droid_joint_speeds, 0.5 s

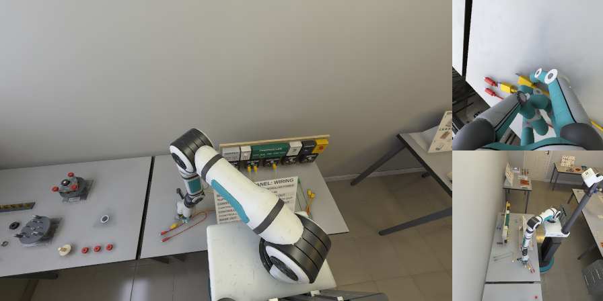R joints -40 73 103 -67 -27 -137, 355 386 819, -9 47 -88, -44 -81 -38, 25, tips 0 32 88, 19 -6 147, -2 -9 125, -12 17 147, 18 5 103. Torso joints 911. Base. Camera 15 179 1848, 59 -9 -80, -14 -99 0

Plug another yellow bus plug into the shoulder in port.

[0.00, 0.00, 0.00, 0.00, 0.00, 0.00, 0.88, 0.000, 0.000, 0.000, -0.050, 0.018, -0.028, 0.000, 0.000, 0.000, 0.031, -0.042, -0.027, 0.000, 0.000, 0.000, 0.000, 0.000, 0.000, 0.000]
